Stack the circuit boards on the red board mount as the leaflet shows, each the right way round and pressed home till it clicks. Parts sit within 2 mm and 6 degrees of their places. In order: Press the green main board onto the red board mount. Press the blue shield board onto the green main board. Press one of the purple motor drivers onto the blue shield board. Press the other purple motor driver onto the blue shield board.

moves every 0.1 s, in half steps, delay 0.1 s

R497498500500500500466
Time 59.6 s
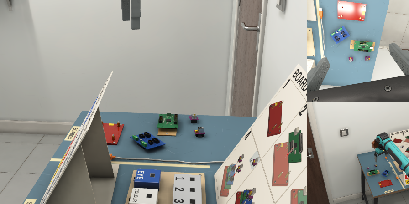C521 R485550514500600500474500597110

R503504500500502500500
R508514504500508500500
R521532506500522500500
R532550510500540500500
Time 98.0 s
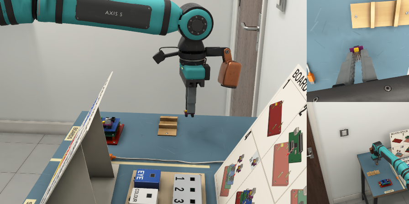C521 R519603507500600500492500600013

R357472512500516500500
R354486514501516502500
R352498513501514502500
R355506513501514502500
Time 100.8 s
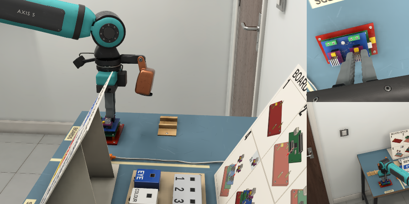C521 R470612511500600500507500600013

R497526500
R500498500
hold
hold
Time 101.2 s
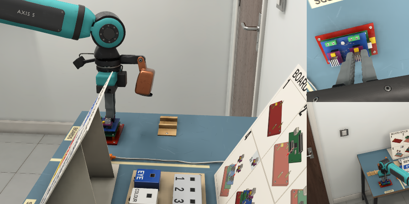C521 R470612511500600500507500600013

R497498500
hold
hold
R497494500
R497492500
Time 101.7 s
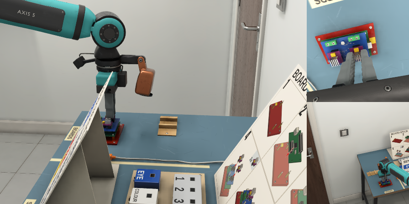C521 R470612511500600500507500600013

hold
hold
R497494500
R497498500498500501511
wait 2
R500500500
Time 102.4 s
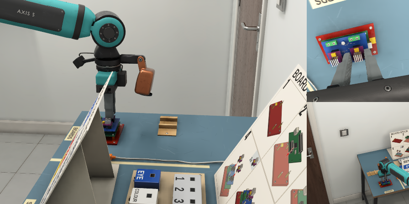C521 R470612511500600500507500600024

R500496500
R500484500
R497466500
R497440500
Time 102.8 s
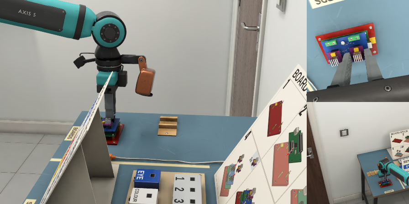C521 R471611511500600500507500600024

R497418500502500499540
R499406498502500499540
R499402498500500500540
R497412500500500500522
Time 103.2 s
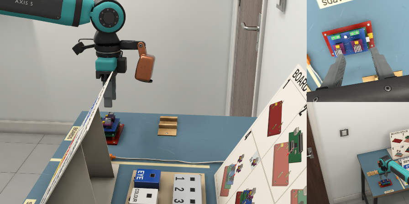C521 R470598511500600500507500600069

R498428501
R498450501
R499468498
R497484500
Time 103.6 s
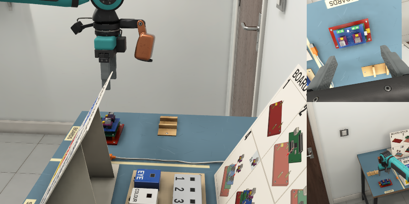C521 R470587512500600500507500600080

hold
hold
hold
hold
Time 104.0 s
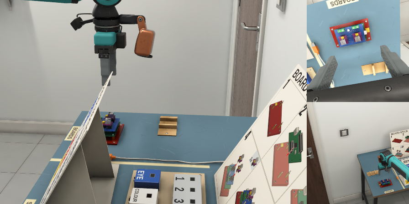C521 R470586511500600500507500600080

hold
hold
hold
hold
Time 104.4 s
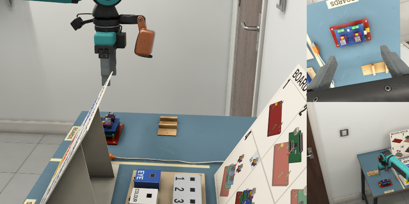C521 R470586512500600500507500600080

hold
hold
hold
hold
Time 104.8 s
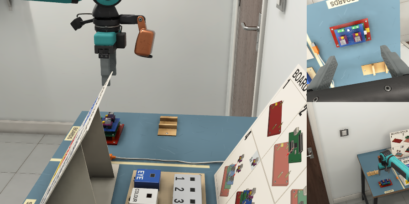C521 R470586512500600500507500600080

done
